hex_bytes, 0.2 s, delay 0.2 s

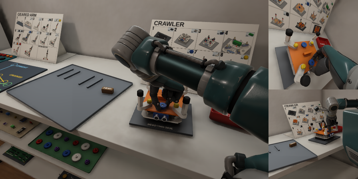R 86 298 394, 0 100 1, 92 0 40, 10, tips 11 29 124, 16 63 125, 7 45 63, -10 42 56, -22 41 51. Camera 377, -1 53 85, 100 1 0

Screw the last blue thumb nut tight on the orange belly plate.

80A80B7F08058295A4FFF80E8067FE800800800800800800800800800800800800
